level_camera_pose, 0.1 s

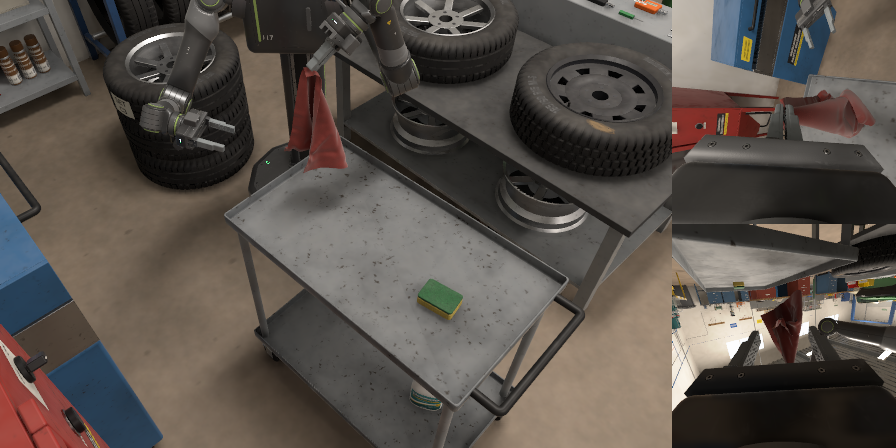R -334 1046 1228, 96 18 -24, 24 0 97, 70. L -75 790 1183, -71 62 -35, 39 75 54, 2. Camera 2001, -2 76 66, 100 3 0
R416761557596518476524500597070 L481698546429562465539575554002

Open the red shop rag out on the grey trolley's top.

L481698546429562465539575554004
